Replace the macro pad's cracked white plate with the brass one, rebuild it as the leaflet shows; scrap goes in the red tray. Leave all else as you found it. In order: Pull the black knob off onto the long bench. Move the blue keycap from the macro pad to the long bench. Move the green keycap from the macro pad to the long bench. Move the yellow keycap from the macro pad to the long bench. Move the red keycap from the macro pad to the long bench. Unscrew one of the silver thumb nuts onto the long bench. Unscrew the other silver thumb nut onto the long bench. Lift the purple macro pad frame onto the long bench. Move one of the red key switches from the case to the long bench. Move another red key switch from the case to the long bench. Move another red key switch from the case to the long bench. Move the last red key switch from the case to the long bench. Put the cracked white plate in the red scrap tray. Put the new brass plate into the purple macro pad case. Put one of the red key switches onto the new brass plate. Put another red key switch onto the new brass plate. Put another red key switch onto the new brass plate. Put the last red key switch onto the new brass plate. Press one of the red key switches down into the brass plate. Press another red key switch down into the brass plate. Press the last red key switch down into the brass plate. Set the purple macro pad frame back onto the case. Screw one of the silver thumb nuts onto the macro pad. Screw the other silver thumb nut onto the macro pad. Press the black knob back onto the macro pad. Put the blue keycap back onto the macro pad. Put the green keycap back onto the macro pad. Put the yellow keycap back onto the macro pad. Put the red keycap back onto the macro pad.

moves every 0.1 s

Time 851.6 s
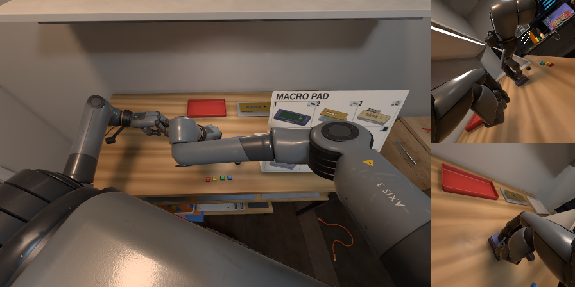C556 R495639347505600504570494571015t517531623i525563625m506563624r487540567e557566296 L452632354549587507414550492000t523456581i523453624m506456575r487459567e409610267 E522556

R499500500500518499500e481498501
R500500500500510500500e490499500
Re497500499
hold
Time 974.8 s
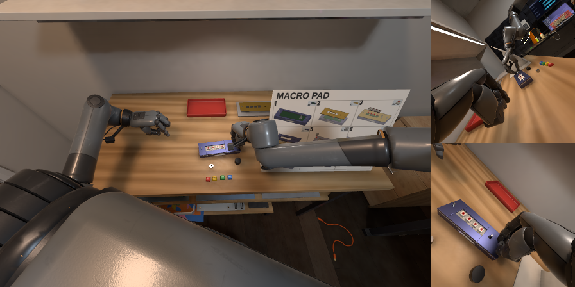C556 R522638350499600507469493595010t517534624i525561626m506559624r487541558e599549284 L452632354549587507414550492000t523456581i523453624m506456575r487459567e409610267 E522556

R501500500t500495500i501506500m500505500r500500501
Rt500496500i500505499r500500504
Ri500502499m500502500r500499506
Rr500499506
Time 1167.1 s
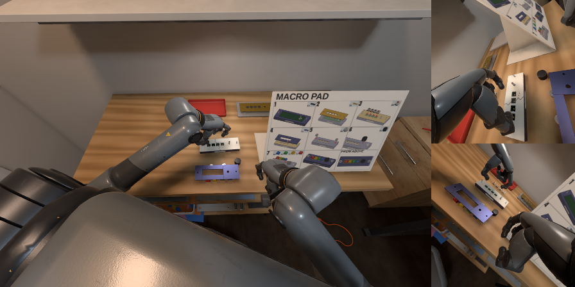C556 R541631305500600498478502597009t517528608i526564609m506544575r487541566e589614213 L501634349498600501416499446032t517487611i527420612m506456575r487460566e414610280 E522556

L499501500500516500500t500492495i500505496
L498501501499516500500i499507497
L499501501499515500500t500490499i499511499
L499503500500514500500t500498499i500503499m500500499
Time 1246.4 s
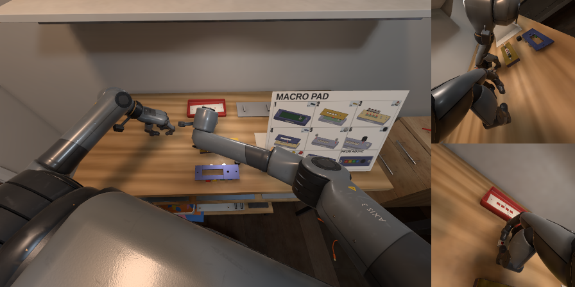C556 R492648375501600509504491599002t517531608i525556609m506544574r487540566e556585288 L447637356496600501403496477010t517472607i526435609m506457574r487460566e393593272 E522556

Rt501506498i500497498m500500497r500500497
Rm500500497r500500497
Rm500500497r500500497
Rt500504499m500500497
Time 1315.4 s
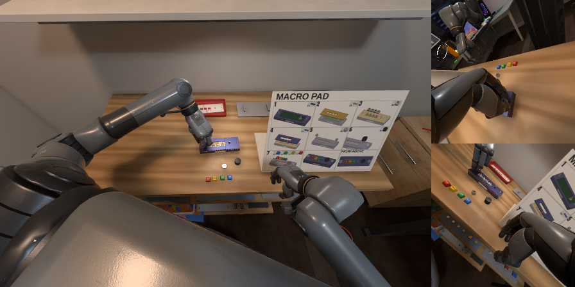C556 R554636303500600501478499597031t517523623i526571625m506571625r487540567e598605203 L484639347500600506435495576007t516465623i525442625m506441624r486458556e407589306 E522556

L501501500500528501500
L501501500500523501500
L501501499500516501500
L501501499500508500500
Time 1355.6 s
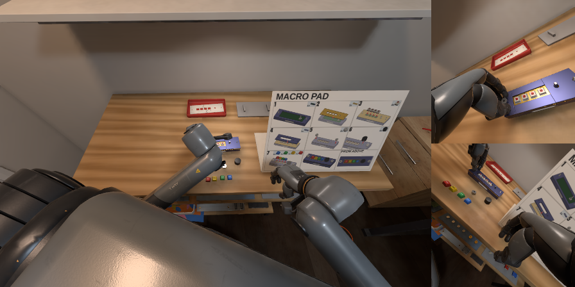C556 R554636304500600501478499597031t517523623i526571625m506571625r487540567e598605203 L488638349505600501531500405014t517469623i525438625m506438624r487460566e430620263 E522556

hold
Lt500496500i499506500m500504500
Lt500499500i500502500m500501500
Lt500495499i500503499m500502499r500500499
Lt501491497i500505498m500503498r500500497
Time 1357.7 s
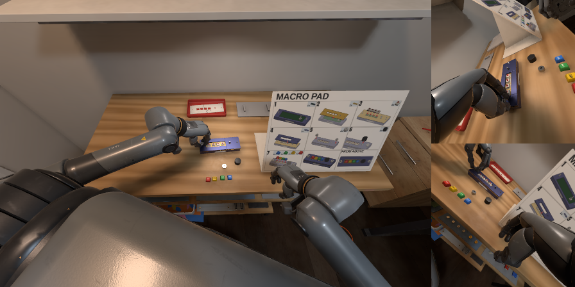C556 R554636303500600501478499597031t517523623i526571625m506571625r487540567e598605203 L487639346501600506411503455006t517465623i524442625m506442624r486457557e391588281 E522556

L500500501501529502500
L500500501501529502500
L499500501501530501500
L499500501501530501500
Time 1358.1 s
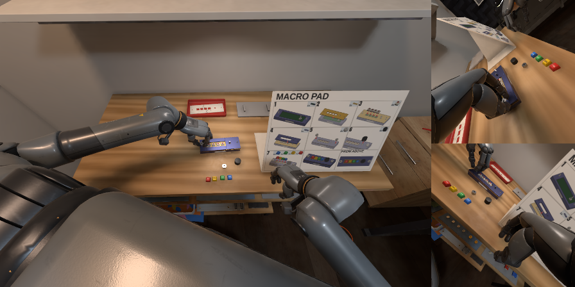C556 R554636304500600501478499597031t517523623i526571625m506571625r487540567e598605203 L486639346501600508400501497006t517465623i524443625m506442624r486457557e390577293 E522556

L500500501501530502500
L500499501502530502500
L500500501502529502500
L500500501501529502500
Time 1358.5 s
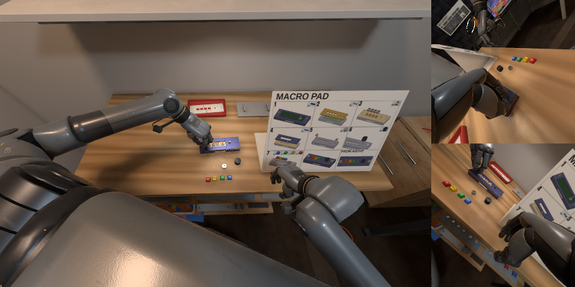C556 R554636304500600501478499597031t517523623i526571625m506571625r487540567e598605203 L485639347502599510408498539006t517465623i524443625m506442624r486457557e395577301 E522556

L500500501501530502500
L500500501501530502500
L500500500501529502500
L500500500501529502500
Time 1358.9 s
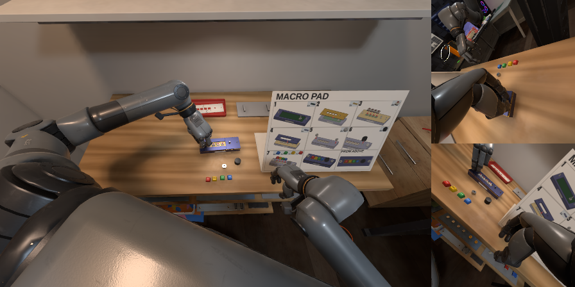C556 R554636304500600501478499597031t517523623i526571625m506571625r487540567e598605203 L484639347504599510433495574006t517465623i524443625m506442624r486457557e403579309 E522556

L501500501501527501500t500493498i500505498m500503499
L501500500501521501500i500504498m500502499
L500500500501513501500
Lt499492498
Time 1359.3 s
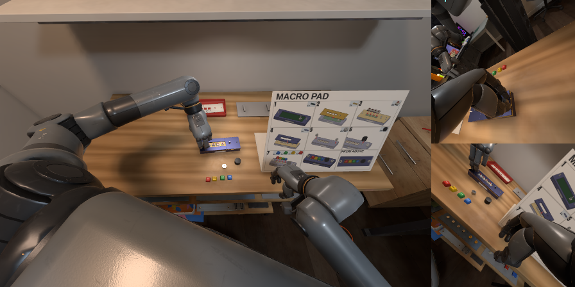C556 R554636303500600501478499597031t517523623i526571625m506571625r487540567e598605203 L484639348506599510458493590006t517466623i524443625m506442624r486457557e409580314 E522556

Lt499493499i500504499r500500501
Lm500502500
hold
Lt499497499i500502500m500501500
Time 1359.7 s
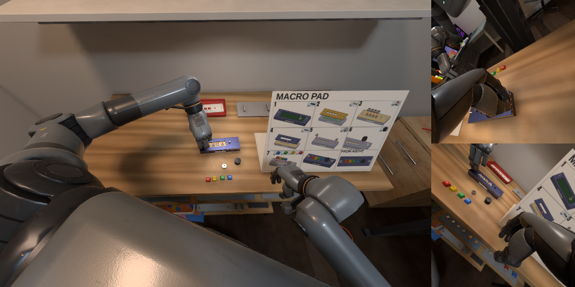C556 R554636304500600501478499597031t517523623i526571625m506571625r487540567e598605203 L484639348506599510460493591007t517465624i524442625m506442625r486457557e409580315 E522556

Lt500500499i500500499m500500499r500500499
Lt500501499i500499499m500499499
Lt501503500i500497500m500497500
Lt500503500i500497500
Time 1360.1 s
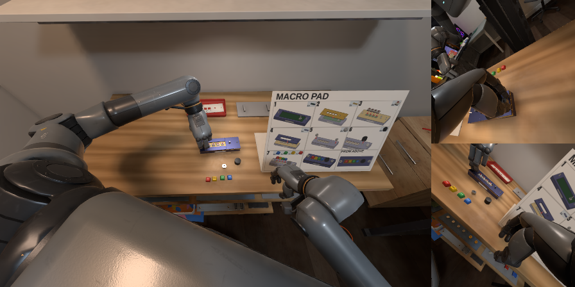C556 R554636304500600501478499597031t517523623i526571625m506571625r487540567e598605203 L484639348506599510460493591009t517467623i525441624m506440624r486457557e409580314 E522556

Li500497500r500500501
L500500500500495500500i500498500m500499500r500501505
L500500500500486499500m500499500
L499500499499475498500r500501505
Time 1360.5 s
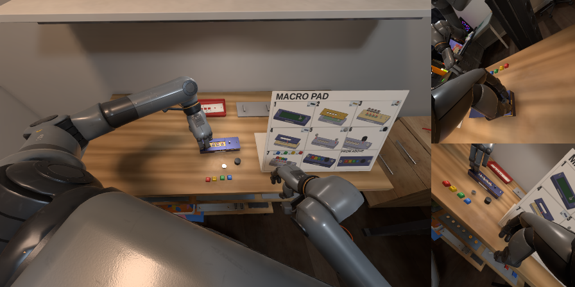C556 R554636303500600501478499597031t517523623i526571625m506571625r487540567e598605203 L484639348505599511447493585013t517468623i525439624m506439624r487458561e407580313 E522556

L499500499498464497500r500501505
L500500499497457497500r500501504
L500500499497454497500r500501503
L500500499498454497500
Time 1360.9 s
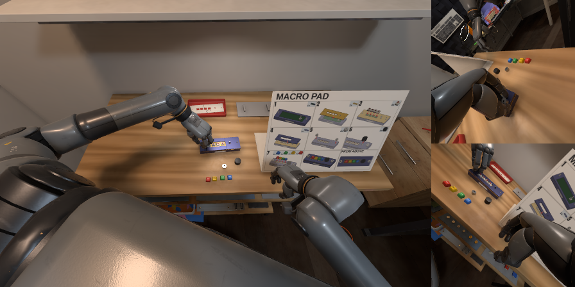C556 R554636303500600501478499597031t517523623i526571625m506571625r487540567e598605203 L485639347502600509407499537013t517468623i525439624m506439624r487460565e397578302 E522556

L500500499498454497500r500500501
L500500499498455497500
L501500499498455496500
L502500499498455496500e498530460
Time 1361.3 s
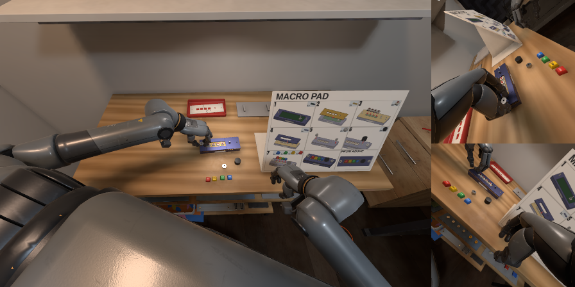C556 R554636304500600501478499597031t517523623i526571625m506571625r487540567e598605203 L486639346501600506404503472014t517468623i525438624m506438624r487460566e389577290 E522556

L502500498498455496500e510550454
L501499499498454497500e523558453
L501499500498453498500e534556458
L501500501498453498500e542551465
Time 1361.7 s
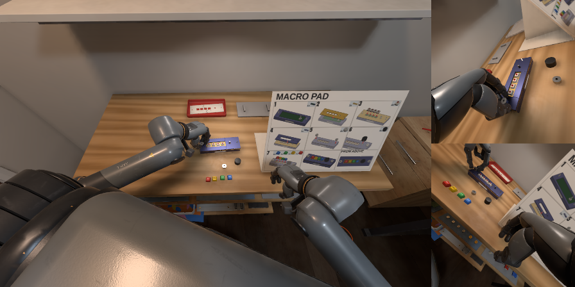C556 R554636304500600501478499597031t517523623i526571625m506571625r487540567e598605203 L488639347503600503443504418014t517468623i525438624m506438624r487459566e397599272 E522556

L501500501498454498500
L501501500498454498500
L502501500498454498500
L502500500498459498500
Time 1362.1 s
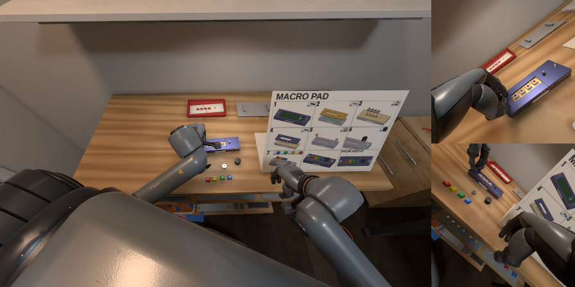C556 R554636304500600501478499597031t517523623i526571625m506571625r487540567e598605203 L489638349506600502507502400013t517468623i525438624m506439624r487459566e418615263 E522556

L502500499498468499500
L502500499499480500500e525509505
L501500500499491501500e510503505
hold
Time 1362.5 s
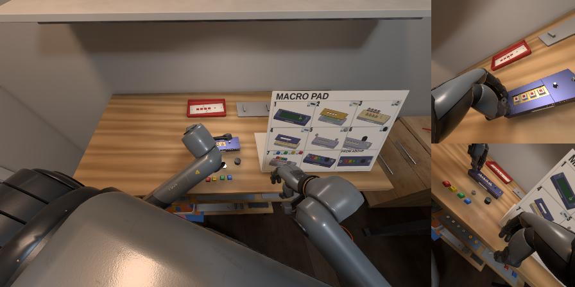C556 R554636304500600501478499597031t517523623i526571625m506571625r487540567e598606203 L489638349506600502531500405014t517468623i525438624m506438624r487459566e429620263 E522556

hold
L501500499500500500500
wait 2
L500500500t500496500i500504500m500499500r500500501
hold
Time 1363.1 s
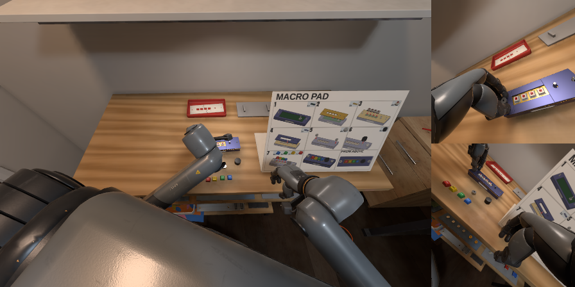C556 R554636304500600501478499597031t517523623i526571625m506571625r487540567e598605203 L489639349506600502531500405012t517467623i525440625m506438624r487460567e429620263 E522556

Lt500496500i500505500
Lt500496500i500499500
Lt500496500
Lt500498499i500503499m500502499r500500499
Lt501495498i499507498m500504499r500500497
Lt500498499i499506499m500503500
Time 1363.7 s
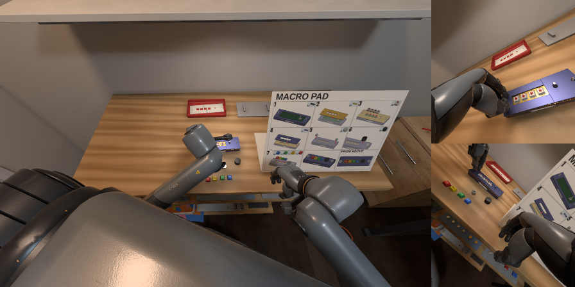C556 R554636304500600501478499597031t517523623i526571625m506571625r487540567e598605203 L489639349506600502531500405009t517464623i525440625m506437624r487459567e429620263 E522556

L500500500500503500500t501496499m500502500r500500497
L500500499501509501500r500500497
L499500499501517501500r500500497
L499501499501524501500m500502499r500500497
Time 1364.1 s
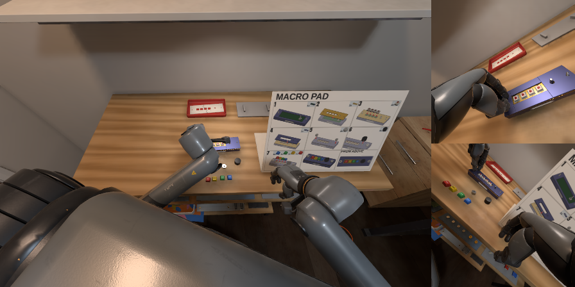C556 R554636304500600501478499597031t517523623i526571625m506571625r487540567e598605203 L489639349505600502518501402008t517464623i525441625m506438625r487459562e425618263 E522556

L499500500501528501500t500495498r500500497
L499500500502529502500t500494498i500505498
L500500500502529502500t500493498i500506498m500503499r500499497
L500500500502529502500
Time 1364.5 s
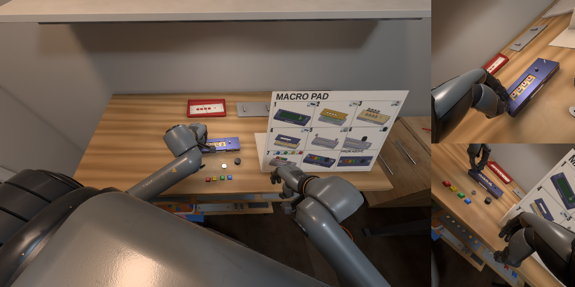C556 R554636304500600501478499597031t517523623i526571625m506571625r487540567e598605203 L489639348503600503477504403007t517464623i525442625m506439624r487459559e412612264 E522556

L499500500502529501500
L499500500502529501500t500493498m500503499r500499499
L499500501502530502500
L499500501502530502500i500502499r500499499
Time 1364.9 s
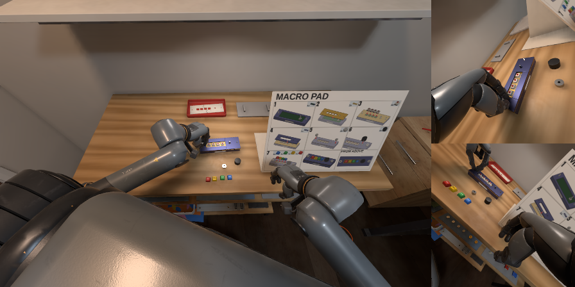C556 R554636304500600501478499597031t517523623i526571625m506571625r487540567e598605203 L488639347502600504442505418000t518460622i524446623m506440624r487458557e399601270 E522556

L499499501501529502500m500502499
L499499501501529502500
L499499502502529501500i500501500
L500499502502529501500
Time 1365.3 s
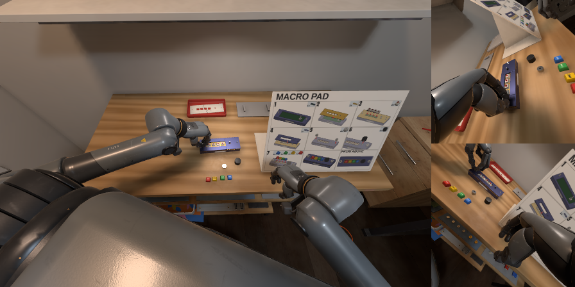C556 R554636304500600501478499597031t517523623i526571625m506571625r487540567e598605203 L487639346501600506411504455000t518459622i524448623m506441624r486457556e390585282 E522556

L500499501502529502500
L499498501502529502500
L499498502502530502500
L500498502501530502500
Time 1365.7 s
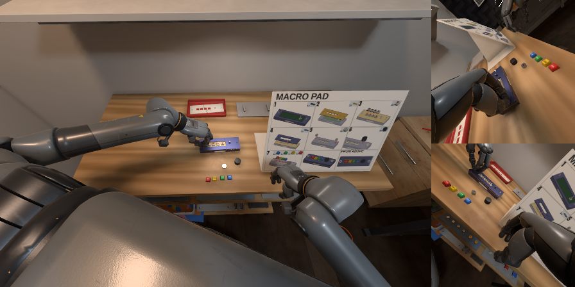C556 R554636304500600501478499597031t517523623i526571625m506571625r487540567e598605203 L486639346501600509400501497000t518458622i524448623m506441624r486457556e389573294 E522556

L500498501501529502500t499497499
L500498501502529501500
L501498501502530501500
L501498501502530502500
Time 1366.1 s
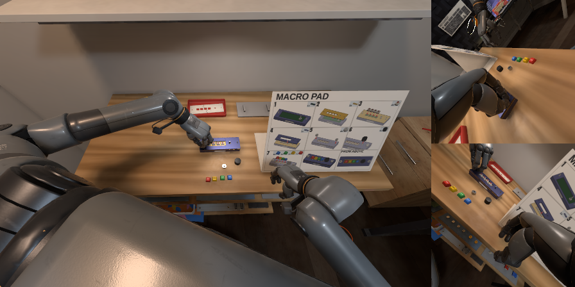C556 R554636304500600501478499597031t517523623i526571625m506571625r487540567e598605203 L485639346503599511408498539000t518459622i524448623m506441623r486457556e394574302 E522556

L501499501502530502500
L501499501501530502500
L502499501501530502500
L502499501502530502500m500501500
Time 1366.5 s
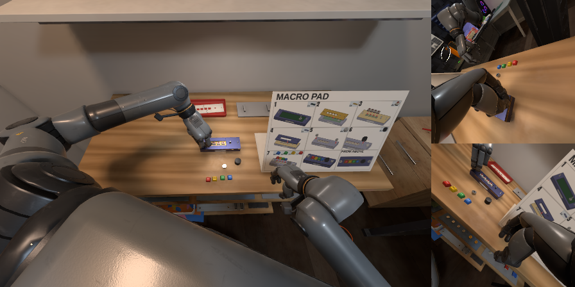C556 R554636304500600501478499597031t517523623i526571625m506571625r487540567e598605203 L484639347505599511429495571000t519459622i524448623m506442623r486457556e402577309 E522556

L501499501502526502500
L501499501501520502500t499496499m500501500
L502499500501513501500i500501500
L500500500500497500500
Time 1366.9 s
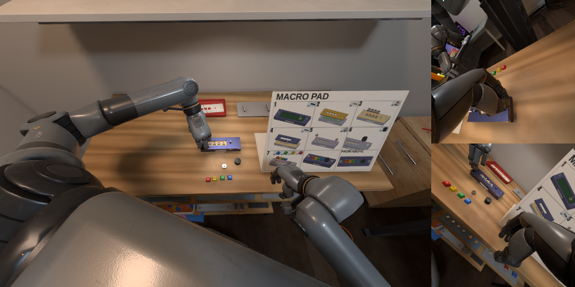C556 R554636303500600501478499597031t517523623i526571625m506571625r487540567e598605203 L483639347507599512459492591000t519458622i524447623m506443623r486457556e407578314 E522556

hold
Lt499497499i500502500m500501500
L501500500
hold
L501499500t499497499i500501499
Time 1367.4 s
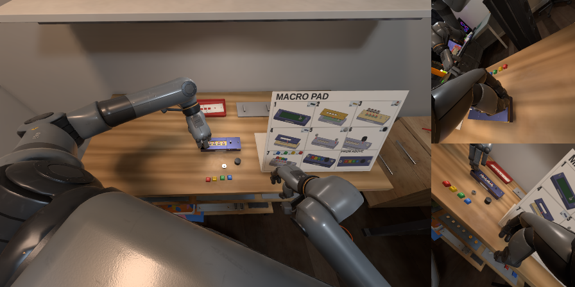C556 R554636304500600501478499597031t517523623i526571625m506571625r487540567e598605203 L483639347506599512453492588000t518457622i524448624m506444623r486457556e406578313 E522556

L501498500
L500497500t499498499i500500499
L500495500t499501500i500499500m500499500r500501503
L500494500t499507501i500495501m500497501r500503506
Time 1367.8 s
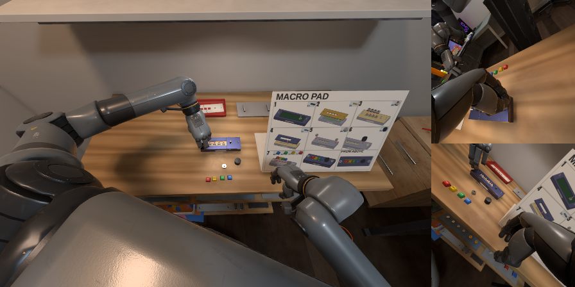C556 R554636303500600501478499597031t517523623i526571625m506571625r487540567e598605203 L483638347506599512453493588000t518457622i524447623m506444623r486458557e406578313 E522556

L501494501500499500500t499512502i501491501m500493502r500501507
L502495502500497500500t499513502i501491501r500501506
L501497501499492500500t499508501r500500505
L500498500499486500500
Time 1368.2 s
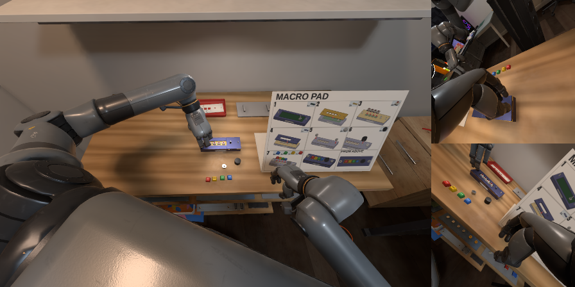C556 R554636303500600501478499597031t517523623i526571625m506571625r487540567e598605203 L484636347505599512448493585015t517469624i525438625m506438625r487460565e405577313 E522556

L500499500499484499500
L501499500499483499500
L501499500499483500500
L501500500499484500500
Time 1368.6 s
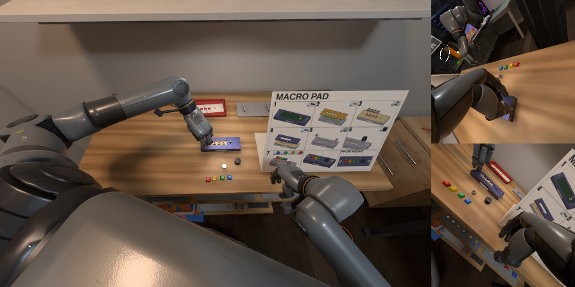C556 R554636304500600501478499597031t517523623i526571625m506571625r487540567e598605203 L484635347503599511428494569016t517470624i525437625m506437625r487460566e401576309 E522556

L501500501499484500500
L501500501499483500500
L501501500499483499500
L501500500499484499500
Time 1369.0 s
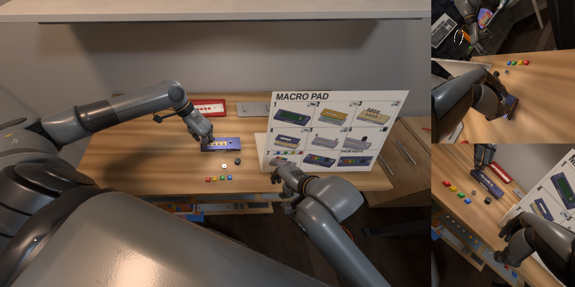C556 R554636304500600501478499597031t517523623i526571625m506571625r487540567e598605203 L485636347501600510413496550016t517470624i525437625m506437625r487460567e397575305 E522556

L501500500499484500500
L501500500499483500500
L501499501499483499500e492492493
L501499501499484499500
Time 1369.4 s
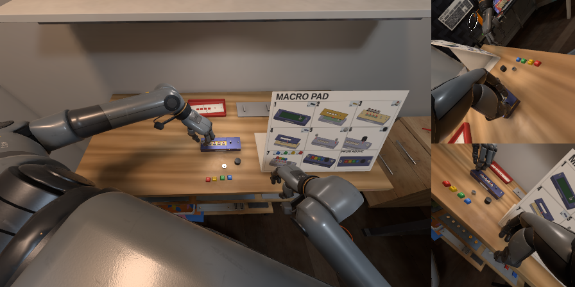C556 R554636304500600501478499597031t517523623i526571625m506571625r487540567e598605203 L486635347499600508404497527016t517470624i525437625m506437625r487460567e394573302 E522556

L501500500499484500500
L501501500500483500500
L501501500500483500500
L501500501499484500500
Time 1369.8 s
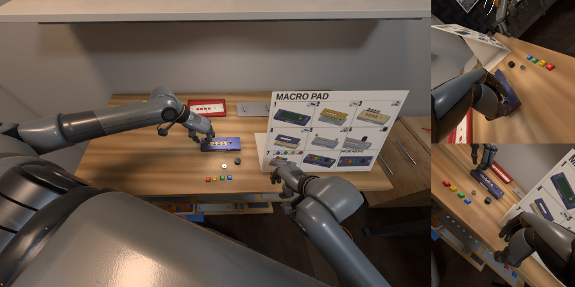C556 R554636304500600501478499597031t517523623i526571625m506571625r487540567e598605203 L487636347497600506400497502016t517470624i525437625m506437625r487460567e391571299 E522556

L501500501499484500500
L501500501499484499500
L501500500499483499500
L501500500499483500500
